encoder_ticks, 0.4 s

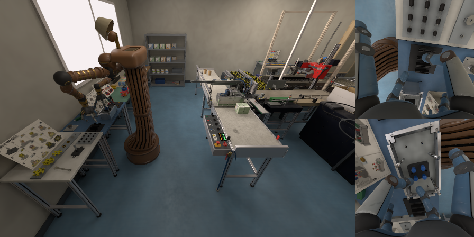R joints 33 55 -107 123 51 -96 -31, 418 13 171, 0 0 -100, -57 82 0, 16, tips 0 -18 178, 117 0 176, 0 18 178, -117 0 176. L joints 71 102 -138 135 61 -48 -58, 387 388 198, 0 0 -100, 62 79 0, 59, tips 0 40 179, 140 0 163, 0 -39 179, -145 0 159. Torso joints 548. Base. Camera -602 1650 1101, -1 -82 -58, -100 1 0
2423,2672,827,3442,2633,956,1690,16,0,-18,178,117,0,176,0,18,178,-117,0,176,2858,3213,477,3589,2737,1496,1390,59,0,40,179,140,0,163,0,-39,179,-145,0,159,548,0,0,2048

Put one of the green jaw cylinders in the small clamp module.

2350,2737,950,3354,2739,948,1547,41,0,-31,179,140,0,162,0,31,179,-144,0,159,2858,3213,477,3588,2737,1497,1389,59,0,39,179,146,0,157,0,-39,179,-146,0,158,548,0,0,2048
